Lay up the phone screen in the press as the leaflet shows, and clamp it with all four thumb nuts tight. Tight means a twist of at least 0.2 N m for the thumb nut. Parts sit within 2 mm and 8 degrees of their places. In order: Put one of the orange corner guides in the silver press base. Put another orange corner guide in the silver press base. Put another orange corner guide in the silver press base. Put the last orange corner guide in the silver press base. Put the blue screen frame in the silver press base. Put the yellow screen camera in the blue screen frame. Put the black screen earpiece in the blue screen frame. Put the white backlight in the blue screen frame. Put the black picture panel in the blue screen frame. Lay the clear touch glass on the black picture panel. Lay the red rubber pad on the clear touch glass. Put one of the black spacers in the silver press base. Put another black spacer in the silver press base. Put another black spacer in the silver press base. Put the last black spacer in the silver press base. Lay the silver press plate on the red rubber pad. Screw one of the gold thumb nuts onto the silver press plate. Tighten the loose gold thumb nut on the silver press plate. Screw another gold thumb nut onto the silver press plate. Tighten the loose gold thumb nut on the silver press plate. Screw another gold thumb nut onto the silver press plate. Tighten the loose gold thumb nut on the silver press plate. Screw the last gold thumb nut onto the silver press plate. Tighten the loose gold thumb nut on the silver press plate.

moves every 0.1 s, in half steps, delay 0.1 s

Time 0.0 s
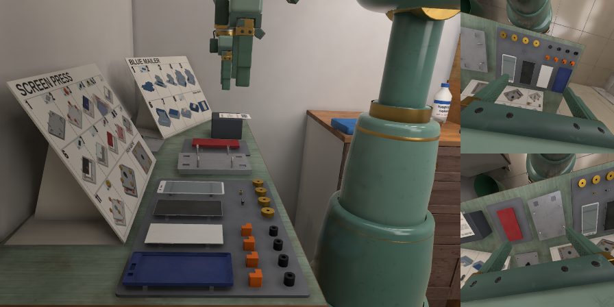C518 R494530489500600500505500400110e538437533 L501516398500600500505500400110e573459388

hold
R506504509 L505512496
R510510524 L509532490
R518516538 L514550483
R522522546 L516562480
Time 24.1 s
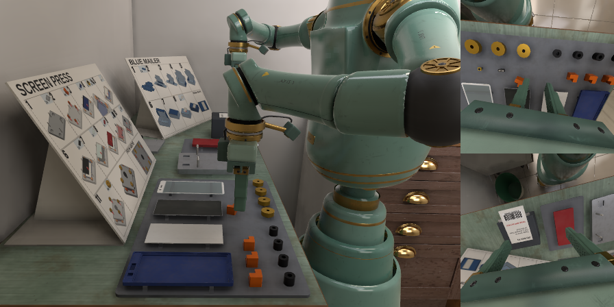C518 R503541546500600500505500400110e542494608 L504573398500600500487500401032e553515345

L488526535502518501500
L499532516502508501500
L502528504
L502518501
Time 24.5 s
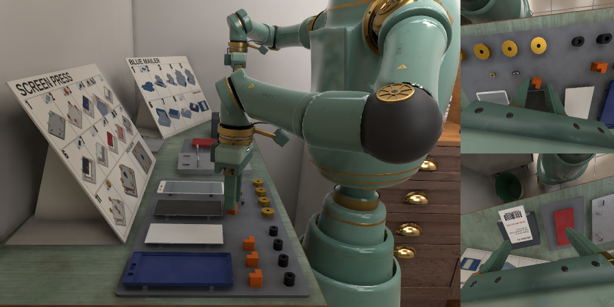C518 R503541547500600500505500400110e542494608 L501578406500600500473500404032e547522350

L500508500
hold
hold
hold
L502500501500500500494
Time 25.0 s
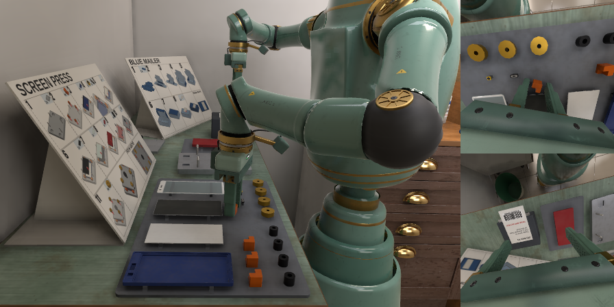C518 R503541546500600500505500400110e542494608 L501581406500600500473500404032e548523351

hold
L500498500500500500494
L500498500
L500500500500500500494
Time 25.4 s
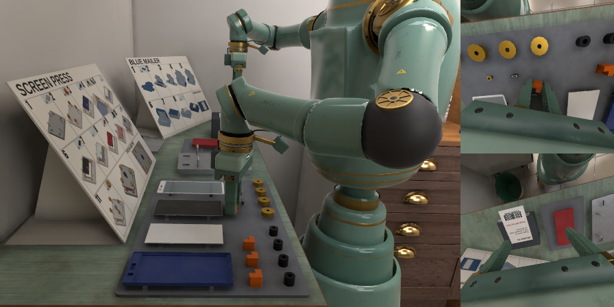C518 R503541547500600500505500400110e542494608 L501581407500600500473500404021e547523351

hold
L500500500500500500494
hold
L502498501500500500494
hold
L501500498
hold
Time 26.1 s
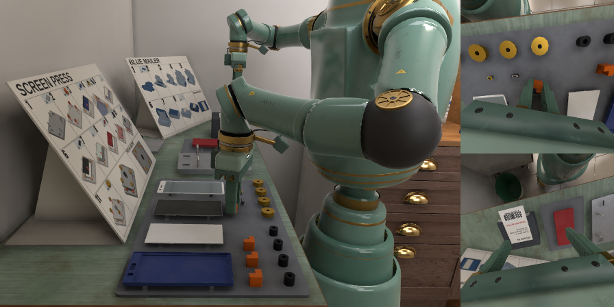C518 R503541547500600500505500400110e542494608 L502581407500600500473500404017e547523351

hold
L499482502
L501462503
L500448510500498500500
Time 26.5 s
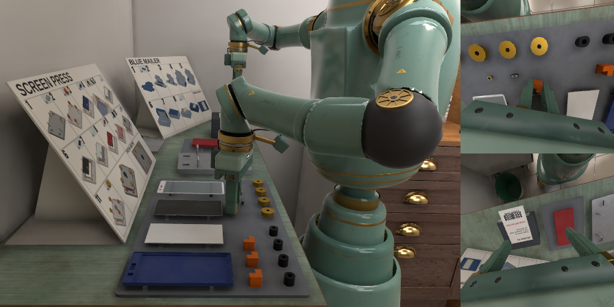C518 R503541546500600500505500400110e542494608 L501580407500600500473500404017e547522351

L502446523500496500500
L505464554498490499500
L506486584498486499500e440522546
L510496596500484500500e435528557
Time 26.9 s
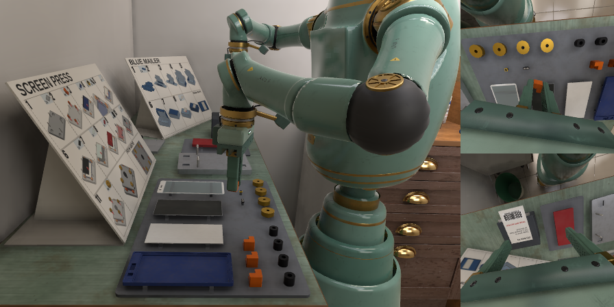C518 R503541546500600500505500400110e542494608 L502570413500600500476500403017e541519352

L513498598502482501500e434520562
L512500600502482501500e434516569
L512502600501482498500e439514577
L514500601501482498500e441510583
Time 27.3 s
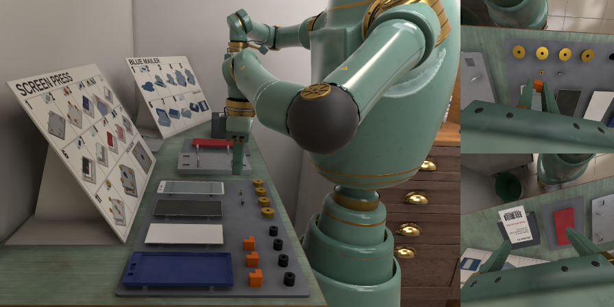C518 R503541546500600500505500400110e541495608 L504570434500600499489499401017e527524366

L514498601502482501500e445506586
L514498601502482501500e451504587
L513500595502484501500e460502589
L508508580502486501500e476508575
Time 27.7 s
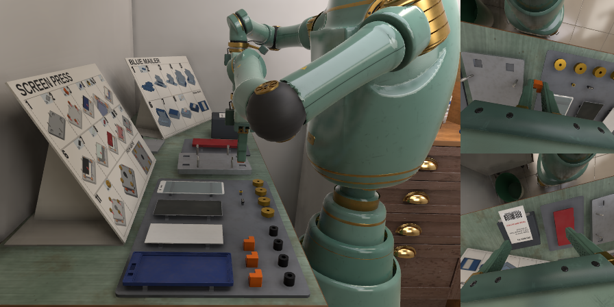C518 R503541547500600500505500400110e541495608 L507570456500600499503499400017e514525385

L506518562503490499500e491518559
L504522537503494499500
L501518513
L500510500
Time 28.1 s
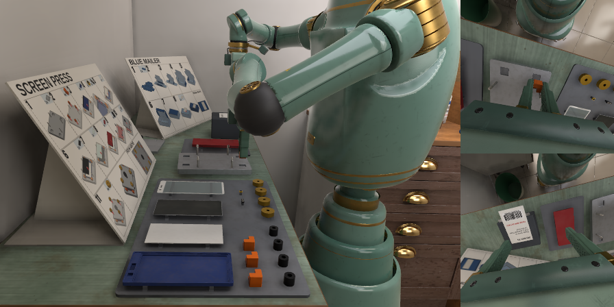C518 R503541547500600500505500400110e541495608 L509573470500600499511499401017e511528398

hold
hold
hold
L502502501
L503506502
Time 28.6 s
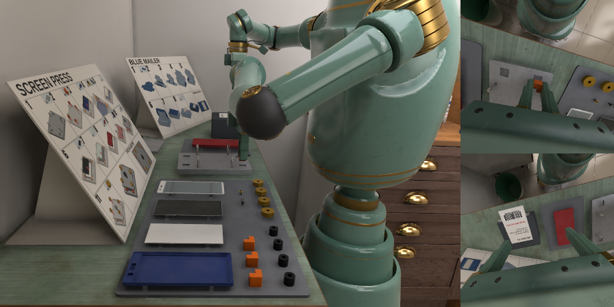C518 R503541547500600500505500400110e541495608 L508574470500600500511500401017e512529398

L504510501
L503512499
L501510498
L501506498
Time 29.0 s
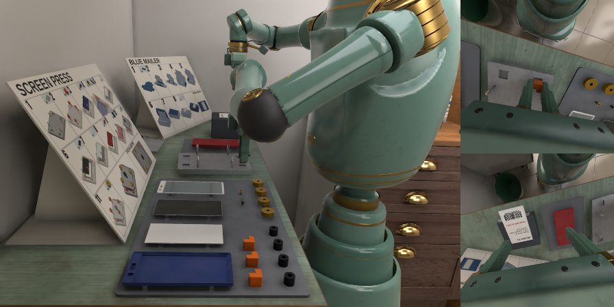C518 R503541547500600500505500400110e541495608 L509576470500600500511500401017e513530398

hold
L500500500
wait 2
L502500501
L503502499
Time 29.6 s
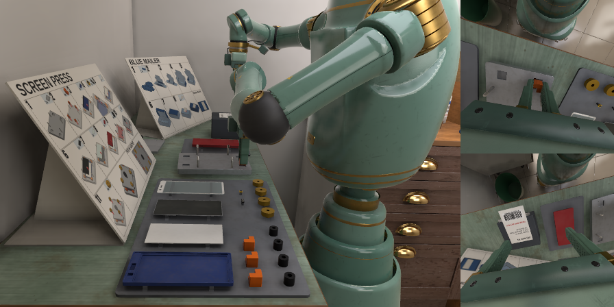C518 R503541547500600500505500400110e541495608 L509577470500600500511500401017e513531398

L502504501
L500504500
L500504500
L502504501
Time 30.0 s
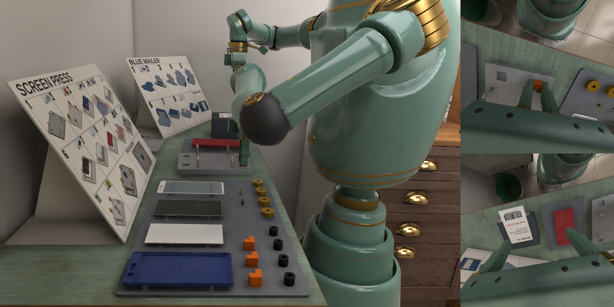C518 R503541547500600500505500400110e541495608 L509578470500600500511500401017e513532398

L502504501
L500508500
hold
L500504500
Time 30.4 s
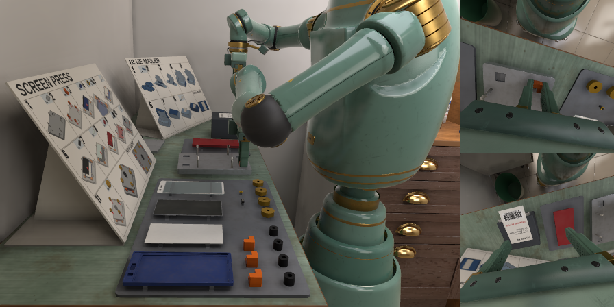C518 R503541546500600500505500400110e541495608 L509580470500600500511500401017e514532398

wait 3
L499506502
L499508502
R500500500 L499510502
L499512502
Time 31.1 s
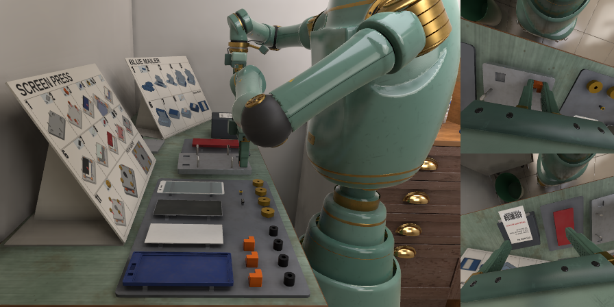C518 R504541546500600500505500400110e541495608 L509580470500600500511500401017e514532398

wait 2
L499510502
L499508502
L497506501
L497502501
L499500502
L499498502
hold
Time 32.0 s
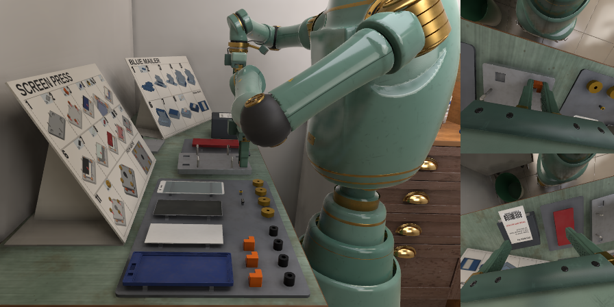C518 R503541546500600500505500400110e541495608 L509580470500600500511500401017e514532398

hold
L499494502500500500509
L499492502
hold
hold
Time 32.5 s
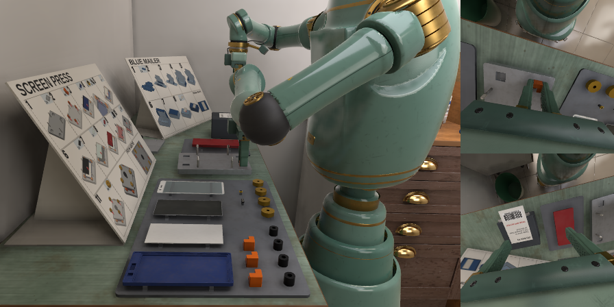C518 R503541546500600500505500400110e541495608 L509579470501600500511499401018e513532399

L500496500501500503509
hold
hold
hold
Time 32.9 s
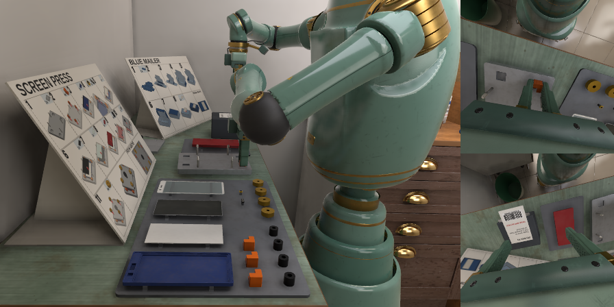C518 R503541546500600500505500400110e541495608 L509579470500600500511500401018e513531398

L500502500500500500506
L500504500
L500506500e509512501
L500508500500500500506
hold
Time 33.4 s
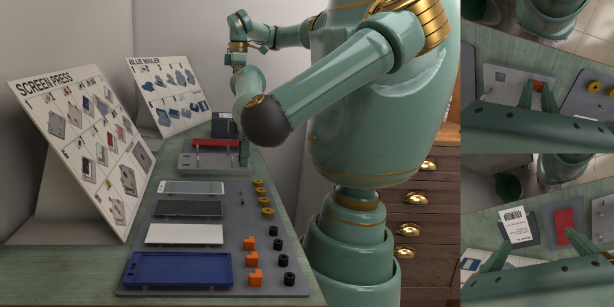C518 R503541547500600500505500400110e541495608 L509580470500600500511500401017e514533399

hold
hold
L500504500500500500515
L500504500500500500513
hold
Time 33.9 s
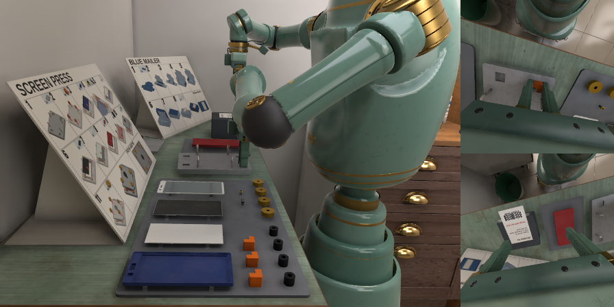C518 R504541546500600500505500400110e541495608 L509580470500600500511500401031e514533399

hold
hold
hold
L500486500
L498466499500502500500
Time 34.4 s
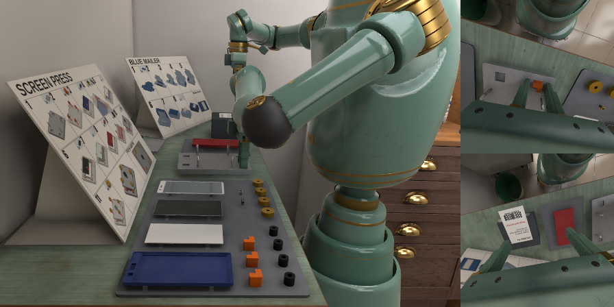C518 R503541546500600500505500400110e541495608 L509580470500600500511500401030e514533399

L500448490500506500500
L501444474500512500500
L501460452500522500500e501476455
L501484433500532500500e520498439
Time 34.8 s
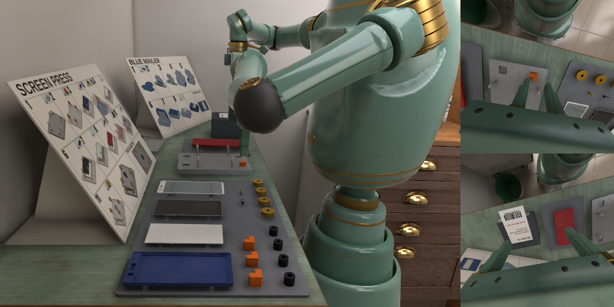C518 R503541547500600500505500400110e541495608 L508569466499600500504500400030e510526396

L502498426498536499500e531506432
L500502425498536499500e535506434
L499498427498536499500e539504435
L500498428498538499500
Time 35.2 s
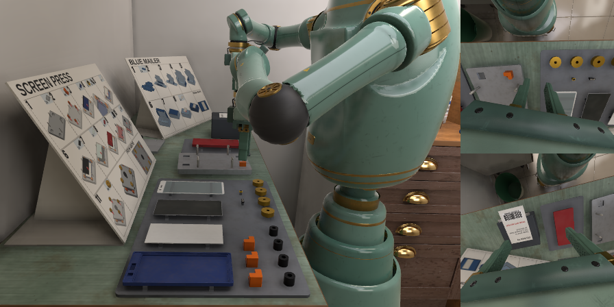C518 R503541546500600500505500400110e542495608 L508568451500600500477500403030e516526382

L502498429500538500500
L503500427500536500500
L500498428498536499500
L501498431498536499500
